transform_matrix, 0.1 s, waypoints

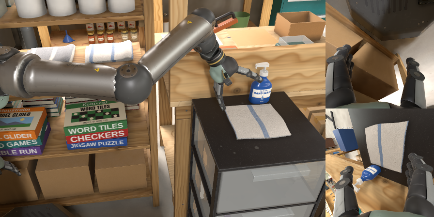R 621 -662 1009, 40 -42 -81, -56 59 -58, 126, tips 0 -75 145, 23 74 147, 0 74 147, -23 74 147. L 98 244 439, 9 0 -100, -97 21 -9, 126, tips 0 75 145, 23 -74 147, 0 -74 147, -23 -74 147. Camera -237 -1004 1571, 64 50 -58, 61 -79 -1
right matrix: -0.728 -0.556 0.402 0.621 -0.686 0.593 -0.421 -0.662 -0.004 -0.582 -0.813 1.009; gripper: 0.126; thumb: 0.000 -0.075 0.145; index: 0.023 0.074 0.147; middle: 0.000 0.074 0.147; ring: -0.023 0.074 0.147
left matrix: -0.213 -0.973 0.090 0.098 -0.977 0.214 -0.002 0.244 -0.017 -0.088 -0.996 0.439; gripper: 0.126; thumb: 0.000 0.075 0.145; index: 0.023 -0.074 0.147; middle: 0.000 -0.074 0.147; ring: -0.023 -0.074 0.147

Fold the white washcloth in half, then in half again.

right matrix: -0.730 -0.556 0.398 0.644 -0.684 0.598 -0.417 -0.690 -0.006 -0.576 -0.817 0.982; gripper: 0.109; thumb: 0.000 -0.063 0.145; index: 0.023 0.061 0.147; middle: 0.000 0.061 0.147; ring: -0.023 0.061 0.147
left matrix: -0.213 -0.973 0.091 0.097 -0.977 0.214 -0.003 0.245 -0.017 -0.090 -0.996 0.439
